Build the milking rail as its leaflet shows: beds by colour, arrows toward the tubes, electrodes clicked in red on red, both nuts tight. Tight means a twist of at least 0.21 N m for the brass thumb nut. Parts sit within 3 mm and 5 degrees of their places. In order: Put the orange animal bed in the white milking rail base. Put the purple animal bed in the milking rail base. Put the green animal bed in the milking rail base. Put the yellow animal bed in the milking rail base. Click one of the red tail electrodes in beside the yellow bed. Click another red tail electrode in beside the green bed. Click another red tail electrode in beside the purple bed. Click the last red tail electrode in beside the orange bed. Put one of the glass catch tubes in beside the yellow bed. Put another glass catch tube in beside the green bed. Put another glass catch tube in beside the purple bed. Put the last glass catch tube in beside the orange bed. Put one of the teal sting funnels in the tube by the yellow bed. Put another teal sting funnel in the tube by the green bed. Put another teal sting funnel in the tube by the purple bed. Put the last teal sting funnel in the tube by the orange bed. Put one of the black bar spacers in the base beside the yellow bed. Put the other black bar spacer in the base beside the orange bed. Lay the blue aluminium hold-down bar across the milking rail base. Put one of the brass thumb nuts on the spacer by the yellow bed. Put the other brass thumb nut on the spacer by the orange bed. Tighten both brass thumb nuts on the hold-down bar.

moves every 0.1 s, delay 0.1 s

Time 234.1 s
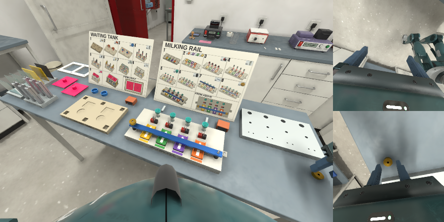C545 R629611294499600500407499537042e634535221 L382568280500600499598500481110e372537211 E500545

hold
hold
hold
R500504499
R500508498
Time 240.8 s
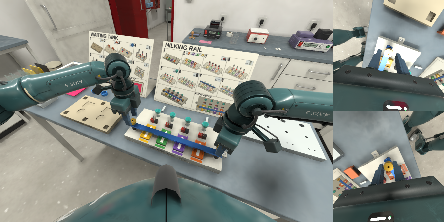C545 R545598306500600499439500421026e618542288 L467595337500600500526500597040e401545303 E500545

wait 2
R499506500e499500501 L500504500
R498510499e498501502 L500509500
R499507498 L500511500
R499503498 L500509500
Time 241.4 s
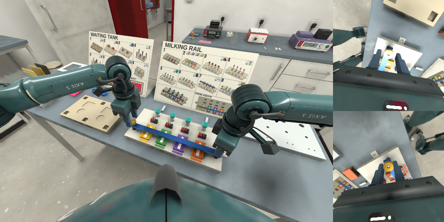C545 R545600306500600500438500421026e618542289 L467597336500600499526500597040e401546303 E500545

L500505500
hold
hold
L499500500500500500477
hold
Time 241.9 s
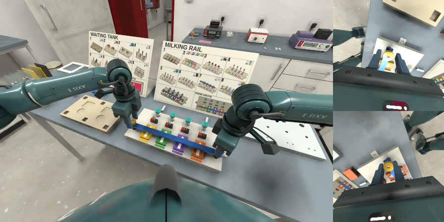C545 R545600306500600500438500421026e618541289 L467599336500600500526500597040e401547303 E500545

L500500500
hold
hold
hold
